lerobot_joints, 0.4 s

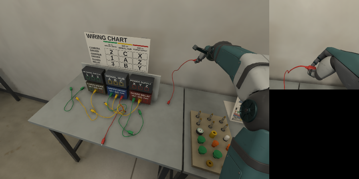R joints -1 21 81 19 28, 759 45 357, 41 30 -86, 89 -36 30, 4, tips 16 33 124, 16 59 125, 7 45 63. Torso joints 598. Base. Head 17 41. Camera 20 198 708, 72 22 -66, 30 -95 0
{"j1.pos": -1.3, "j2.pos": 20.9, "j3.pos": 81.2, "j4.pos": 18.6, "j5.pos": 28.4, "grip.pos": 4, "thumb_x.pos": 15.6, "thumb_y.pos": 33.2, "thumb_z.pos": 123.9, "index_x.pos": 15.6, "index_y.pos": 59.3, "index_z.pos": 125.3, "middle_x.pos": 6.9, "middle_y.pos": 45.2, "middle_z.pos": 62.7, "t1.pos": 598.3, "forward.pos": 0.0, "left.pos": 0.0, "turn_left.pos": 0.0, "pan.pos": 17.3, "tilt.pos": 41.3}

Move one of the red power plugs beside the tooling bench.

{"j1.pos": -1.4, "j2.pos": 13.4, "j3.pos": 79.6, "j4.pos": 27.4, "j5.pos": 25.2, "grip.pos": 0, "thumb_x.pos": 16.5, "thumb_y.pos": 42.4, "thumb_z.pos": 121.1, "index_x.pos": 16.7, "index_y.pos": 49.9, "index_z.pos": 122.2, "middle_x.pos": 6.9, "middle_y.pos": 45.2, "middle_z.pos": 62.6, "t1.pos": 598.3, "forward.pos": 0.0, "left.pos": 0.0, "turn_left.pos": 0.0, "pan.pos": 17.4, "tilt.pos": 41.3}
